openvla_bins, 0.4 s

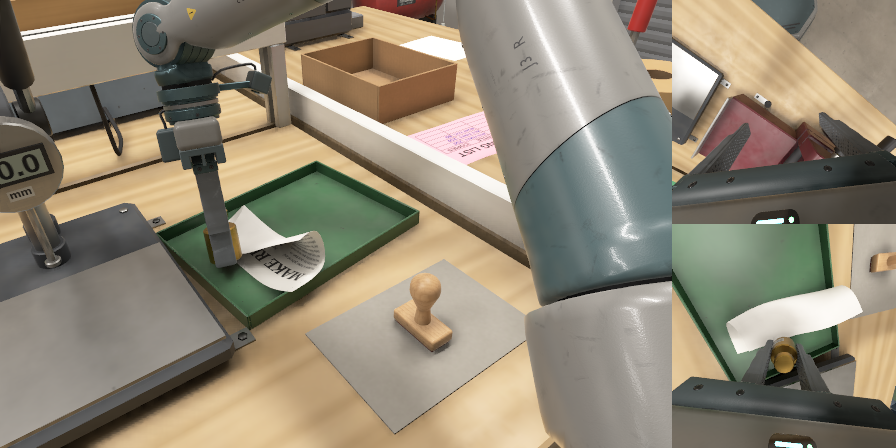R -143 32 636, 13 94 31, 28 26 -92, 41. L -459 126 134, 4 82 57, -17 57 -81, 128. Camera 409, -3 -82 -57

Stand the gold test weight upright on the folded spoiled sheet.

127 124 129 102 133 122 62 128 128 128 128 128 128 255
